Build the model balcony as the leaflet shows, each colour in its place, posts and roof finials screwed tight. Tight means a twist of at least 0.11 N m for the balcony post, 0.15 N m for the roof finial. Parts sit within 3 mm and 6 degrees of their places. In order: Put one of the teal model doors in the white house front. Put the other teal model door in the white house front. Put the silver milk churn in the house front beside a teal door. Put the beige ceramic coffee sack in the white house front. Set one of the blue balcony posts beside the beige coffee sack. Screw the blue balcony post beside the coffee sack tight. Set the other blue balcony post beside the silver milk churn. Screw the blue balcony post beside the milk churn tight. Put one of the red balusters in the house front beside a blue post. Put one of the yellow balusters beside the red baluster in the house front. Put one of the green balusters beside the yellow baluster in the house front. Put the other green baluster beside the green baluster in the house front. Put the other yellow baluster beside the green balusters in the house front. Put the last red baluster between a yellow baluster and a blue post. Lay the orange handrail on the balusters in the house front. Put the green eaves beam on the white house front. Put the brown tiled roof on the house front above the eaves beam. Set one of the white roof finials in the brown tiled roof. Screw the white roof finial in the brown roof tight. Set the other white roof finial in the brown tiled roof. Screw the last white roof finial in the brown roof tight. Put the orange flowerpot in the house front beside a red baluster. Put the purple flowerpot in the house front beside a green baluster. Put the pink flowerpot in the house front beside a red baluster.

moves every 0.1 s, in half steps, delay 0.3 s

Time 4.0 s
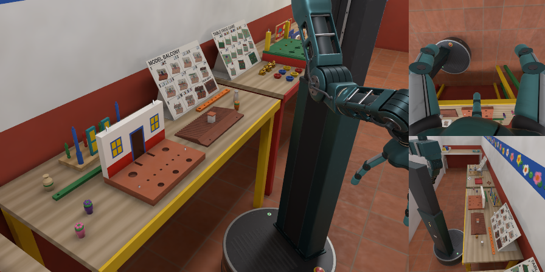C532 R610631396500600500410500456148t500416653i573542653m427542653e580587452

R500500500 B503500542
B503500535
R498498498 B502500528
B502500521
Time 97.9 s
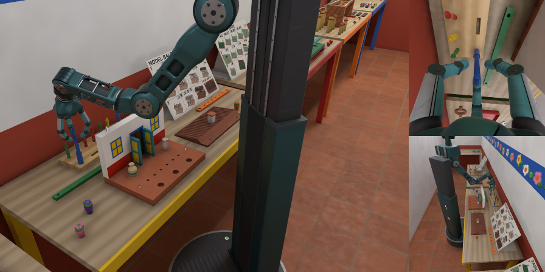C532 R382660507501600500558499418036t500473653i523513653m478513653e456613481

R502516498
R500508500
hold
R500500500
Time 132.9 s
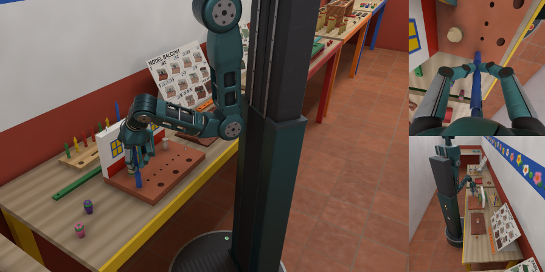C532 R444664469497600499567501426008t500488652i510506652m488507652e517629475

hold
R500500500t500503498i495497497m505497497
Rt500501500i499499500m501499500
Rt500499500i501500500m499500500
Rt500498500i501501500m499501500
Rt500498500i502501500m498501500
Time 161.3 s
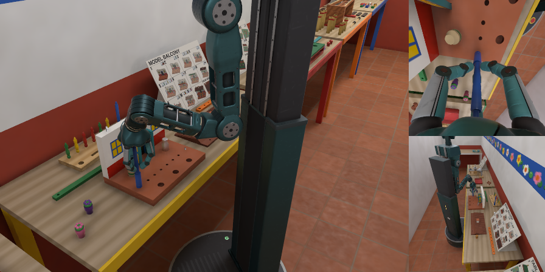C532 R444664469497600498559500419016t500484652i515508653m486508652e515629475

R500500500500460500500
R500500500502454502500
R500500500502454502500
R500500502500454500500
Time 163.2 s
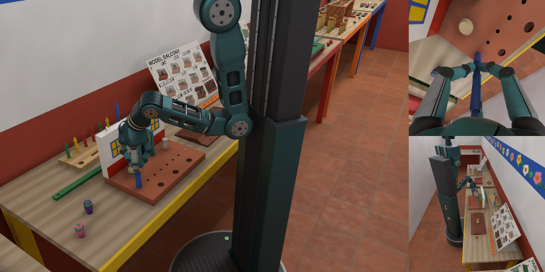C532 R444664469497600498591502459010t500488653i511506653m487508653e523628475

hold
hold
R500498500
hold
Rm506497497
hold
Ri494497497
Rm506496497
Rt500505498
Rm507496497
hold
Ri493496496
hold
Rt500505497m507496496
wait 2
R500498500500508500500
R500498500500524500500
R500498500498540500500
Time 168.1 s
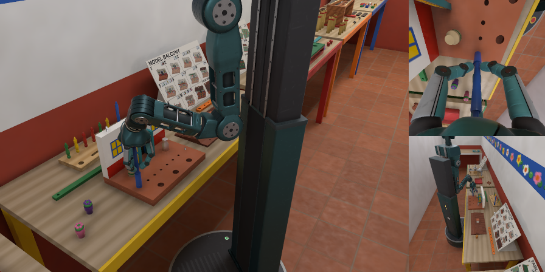C532 R444664469497600498559501419016t500483652i514508652m486508653e515629475

R500500500502456500500
R500500500502454502500
R500500500500454502500
R498498500500462502500
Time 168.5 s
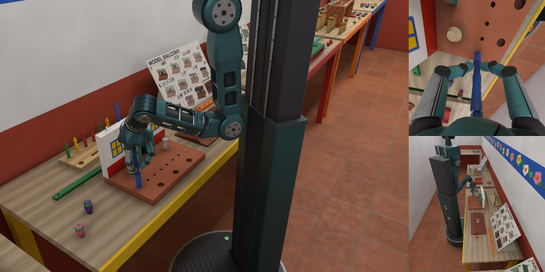C532 R444664469497600498572500430016t500483652i514508652m486508653e518628475

R498500502500480500500
R500500500
R500500500
hold
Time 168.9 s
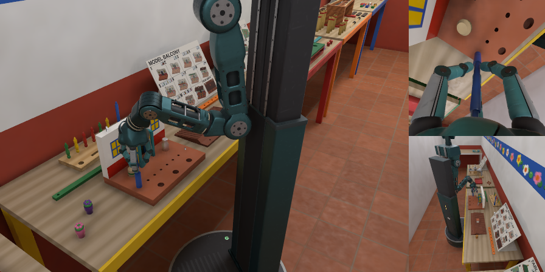C532 R444664469497600498590502457016t500483652i514508652m486508653e522628475

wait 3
Rt500504500i496498500m504498500
Rm505497500
Rt500504501i496498500m502499500
Rt500504500i495497500m500500499
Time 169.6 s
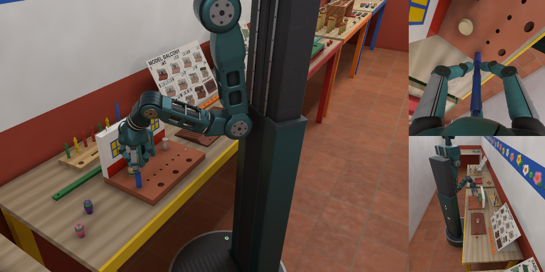C532 R444664469498600498591501459016t500483652i514508652m486508653e523628475

Rt500502500i500500499
Rt500503498i495497497m507496497
Rt500504497i494496496m510495496
hold
hold
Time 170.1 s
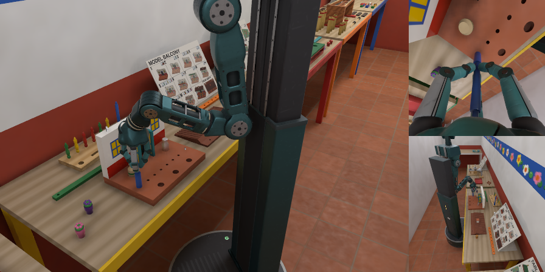C532 R444664469498600498591501459010t500488653i511506653m487508653e523628475

hold
hold
hold
hold
Ri493496496m509495496
Rt500504498
hold
hold
Rt500505498
hold
Ri492496496m510494495
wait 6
R500500500500506500500
R500500500500524500500
R500500500500540500500
R500500500500546500500
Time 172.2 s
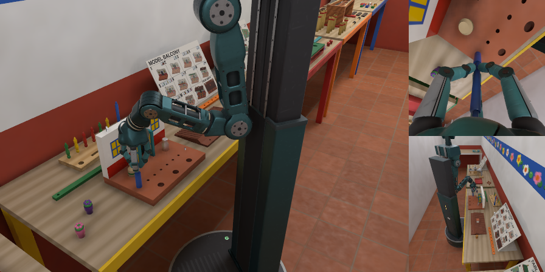C532 R444664469498600498591501459008t500488652i510506652m488507653e523628475

R498500500498546500500
R498500500498546500500
R500500500500538498500
R498500500500520498500
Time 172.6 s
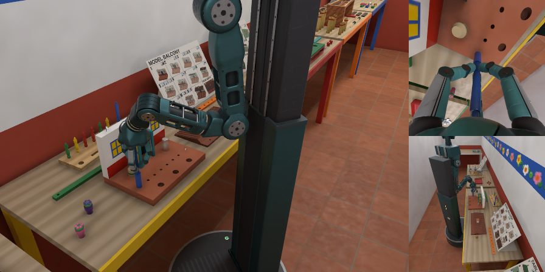C532 R444664469497600498581501441008t500488652i510506652m488507653e519628476

R498500500500506500500
hold
hold
Rt500503498i495497497m506496497
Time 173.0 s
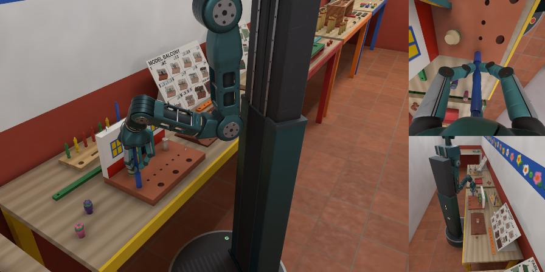C532 R444664469497600498559500419008t500488652i511506652m488507653e515629475

Rt500501500i499499500m501499500
Rt500499500i501500500m499500500
Rt500498500i501501500m499501500
Rt500498500i502501500m498501500
R500500500t500497500m498501500
Rt500498500i502501500
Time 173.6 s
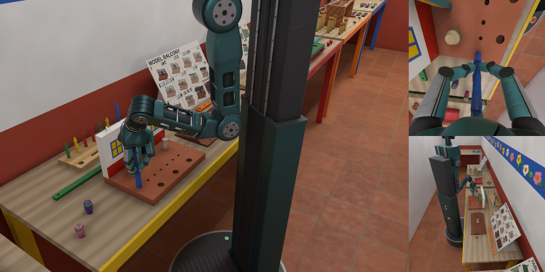C532 R444664469496600498559501419011t500487652i512507653m487507654e515629475

hold
Rm499500499
Rt500499500m500500499
hold
hold
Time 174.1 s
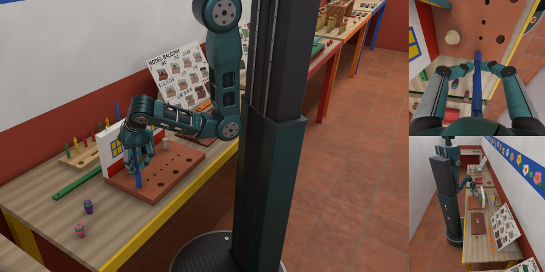C532 R444664469496600498559501419016t500484652i515508653m485509653e515629475

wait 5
Rt500498501i502501500m498501500
hold
Rt500498500
hold
R500500500500494500500
R500500500502482500500
R500500500502470498500
R500498500502464498500
R500498500500464500500
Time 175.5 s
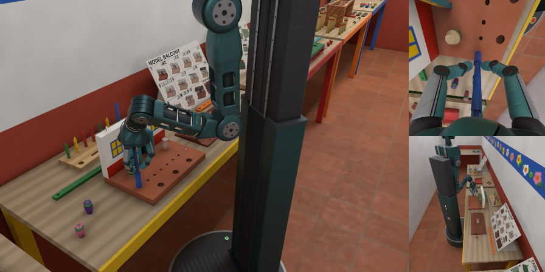C532 R444664469497600498560501420021t500481652i516509653m484510653e515629475

R500500500500466500500
R500500500502466500500
R498500500502464500500
R498500498500464500500
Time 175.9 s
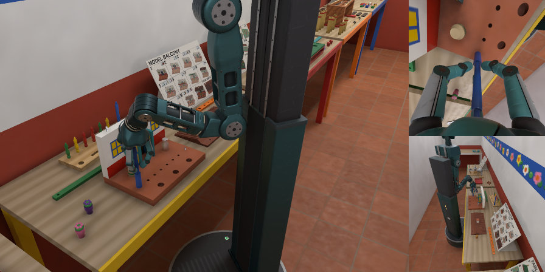C532 R444664469498600499578501437021t500481652i516509653m484510653e518628475

R500498498500466500500
R500498500502466500500
R500500500502464498500
R500500500502470500500
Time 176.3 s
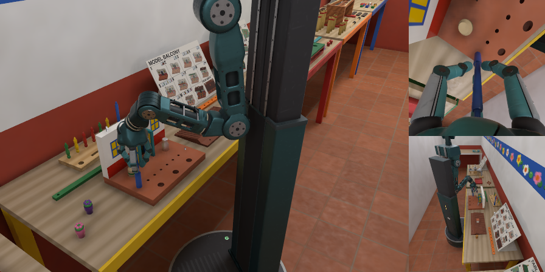C532 R443664469499600499590501457021t500481652i516509653m483510653e521628475

R500500500500484500500
hold
hold
Rt500501500i498499499m502499500
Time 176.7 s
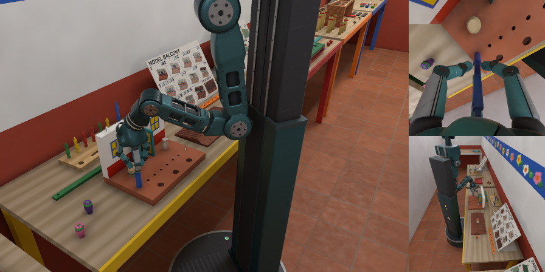C532 R443664469500600501598500482021t500481652i516509653m483510653e523628474

Rt500505500i495497499m505497500
Ri495497500
Rt500505500m505497500
Rt500505500i496498500m505497500
Rt500505500i499500499m501500499
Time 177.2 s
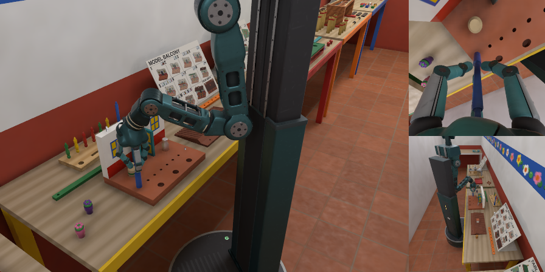C532 R443664469500600500599500486018t500483652i515509652m485509653e523628474

R500500500500502500500t500501500i498499499m503498499
R500500500500512500500t500503498i493496497m507496496
R500500500500524500500t500505496i490494495m511494494
R500500500500540500500
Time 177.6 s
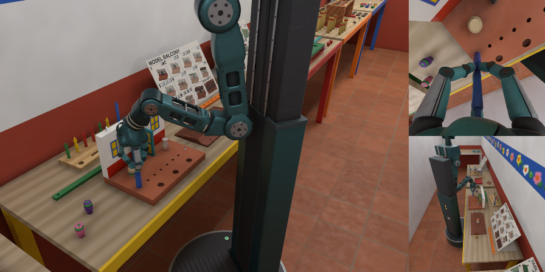C532 R443664469500600500599500486010t500488653i512507653m488507654e523628474

R500500498500550500500m509495495
R498498500500554500500
R498498500500556500500t500506497m509495495
R498498500500556500500t500507497i490495494m511494494
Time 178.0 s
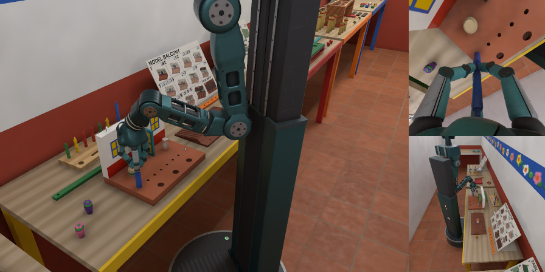C532 R444664469500600500595500469008t500488652i511506653m489506653e522628475

R498498500500556500500i489494494m512493494
R498498498500556500500t500508496i488494493m512493493
R498498498500554498500
R498500500500548498500
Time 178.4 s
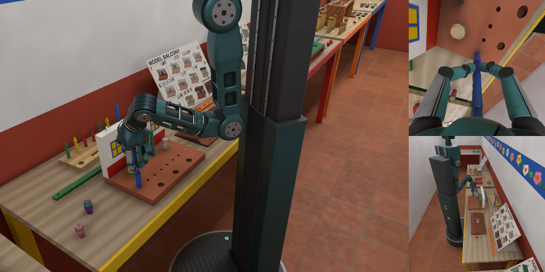C532 R444664469500600500574500433008t500488652i511506653m489506653e516629475

R498500500502538500500
R498498498502524500500
hold
hold
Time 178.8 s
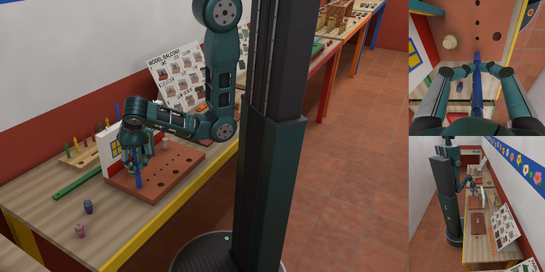C532 R444664469500600500546500411007t500489652i511506652m489506653e510629473

Rt500506497i490494495m510494495
Rt500503499i496498498m504498498
Rt500499500i501500500m499500500
Rt500499500
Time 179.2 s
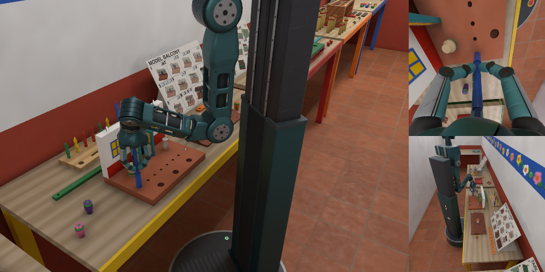C532 R444664469500600501532501405008t500488652i511507653m489506653e508629472

R500500500t500498500i501501500m499501500
R500500500t500498500i501501500m498501500
Rt500496500i503502500m496503500
Rt500496500i504502499
Ri502501499
Rt500498500
hold
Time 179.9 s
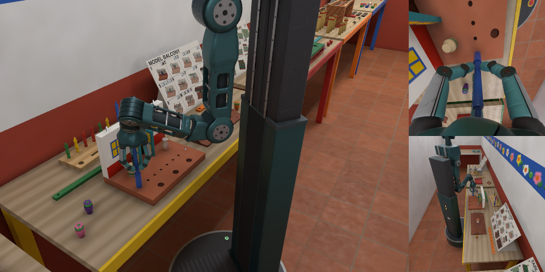C532 R443664469500600501533501405014t500485652i514508653m487508653e507629472

hold
R502500500
R502500500500486500500
R502500500500468500500
R502500500500450500500
R500500500498438500500
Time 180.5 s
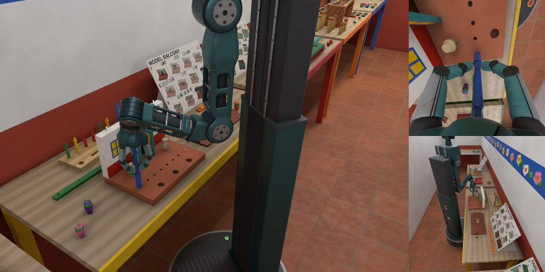C532 R443664469500600501533500406020t500481652i516509652m484509653e508629472

R500500500498434500500
R500500500500432500500
R500500500500432502500
R500500502500432502500
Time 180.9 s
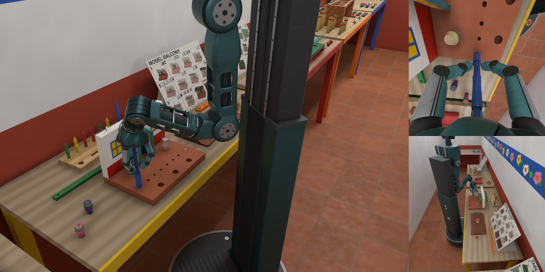C532 R444664468501600500563500422020t500481652i516509652m484509653e513629474

R500500502500440500500
R500500500500452500500
R500500500500472502500
hold
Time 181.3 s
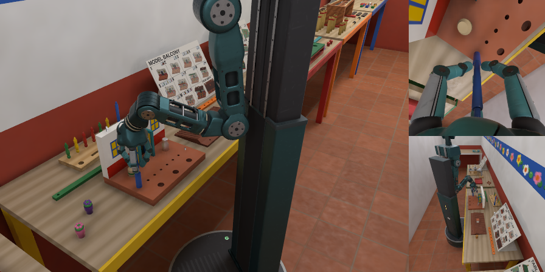C532 R444664468500600501593500464020t500481652i516509652m484509653e521628475

hold
Rt500501500i499499500m502499499
Rt500504500i496498500m505497499
hold
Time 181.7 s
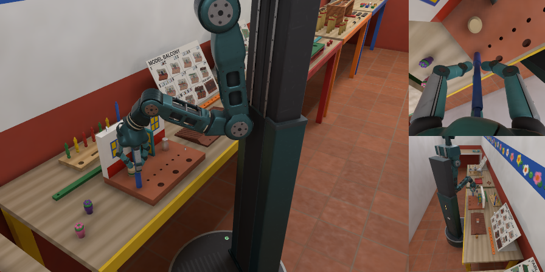C532 R444664469500600501599501486020t500481652i516509652m484509653e523627474

Rt500504500i496498500m504498500
Rt500504500i496498500m504498500
Rt500504500i496498500m499500500
Rt500504500i500500499
Rt500502499i496498498m505497498
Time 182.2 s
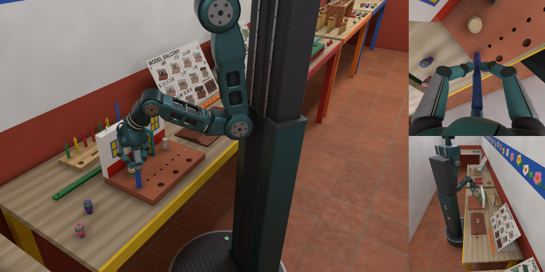C532 R444664469499600501599501486012t500485652i513507652m488507652e523627474

Rt500505497i492495495m510494495
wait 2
R500500502500510500500
R500500502500526500500
R500500500500540498500
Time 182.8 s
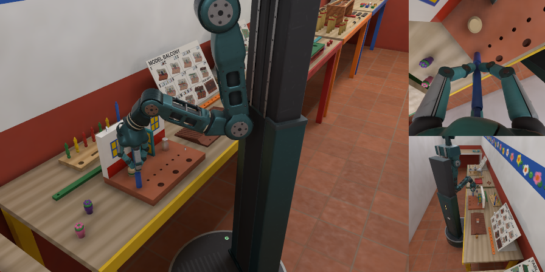C532 R444664469500600501599501486008t500488652i511506652m489506652e523627474

R500500500500550498500
R500500500500554500500t500505497i492496496m509495495
R500500500500554500500i493496497m508495496
R500500500500556500500
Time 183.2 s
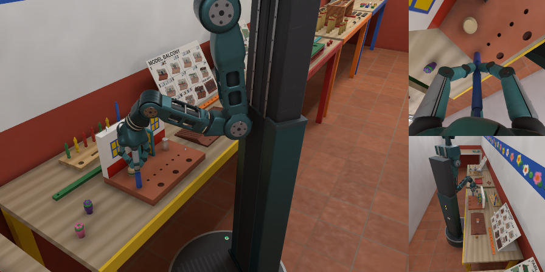C532 R444664469500600500595500469008t500488652i511506652m489506652e522628475

R500500500500556500500
R500500500500556500500
R500500500500554498500
R500500500500548498500
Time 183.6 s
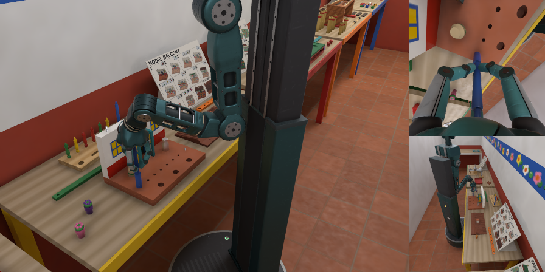C532 R444664469500600500574500433008t500488652i511506652m489506652e516629475

R498500500502538500500t500504498i494497496m507496496
R498498500502522500500t500502500i497499499m503498499
Rt500499500i501500500m499500500
R500500500t500499500m499501500
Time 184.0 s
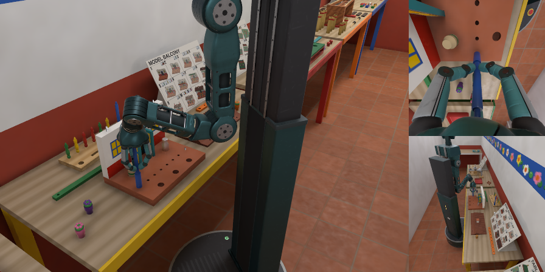C532 R444664469500600500546500411008t500488652i511506652m489506652e510629473

Rt500498500i501501500m498501500
Rt500498500i502501500m498501500
Rt500496500i503502500m497502500
Rt500497500
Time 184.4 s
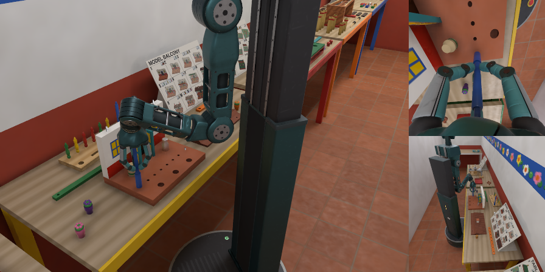C532 R444664469500600500533500406012t500486652i513507653m487507653e508629472

Ri502501500
Rt500499500
Rt500499500
R500500500500486500500
R500500500500468500500t500499500
R500500500500452500500m499500500
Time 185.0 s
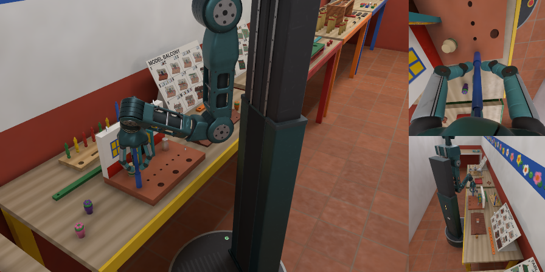C532 R444664469500600500533500406019t500483652i516509653m484509653e508629472

R500500500500440500500
R500500500500432500500
R500500500498430500500
R500500500498432500500
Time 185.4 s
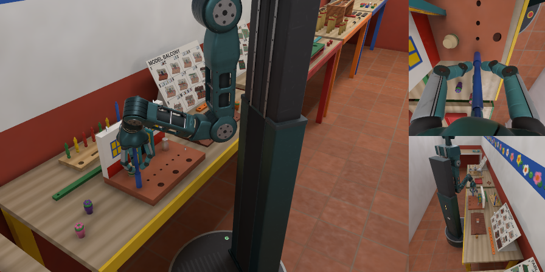C532 R443664469500600501553500415020t500482652i516509653m484509653e511629474

R500500500500432502500
R500500500500440502500
R500500502500454502500
R502500502500472500500
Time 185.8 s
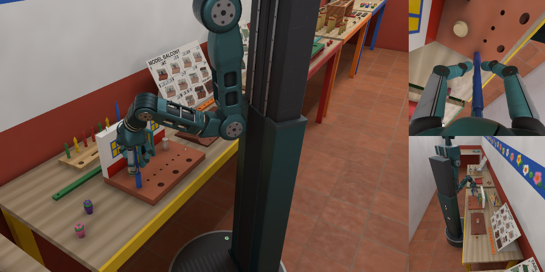C532 R443664468501600500588499452020t500481652i516509653m484509653e519628475

hold
hold
Rt500501501i498499500m502499500
Rt500504501i495497500m505497500
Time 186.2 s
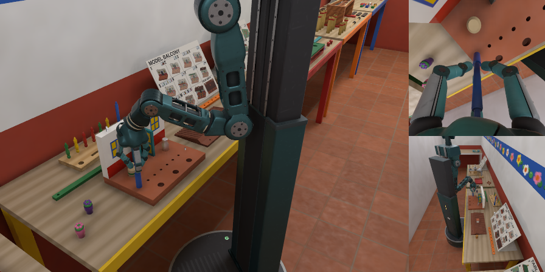C532 R444664469500600501599500484020t500481652i516509653m484509653e523628474

Rt500505500
Rt500506500i495497500m505497500
Rt500506500i495497500m505497500
Rt500503499i499499499m501500499
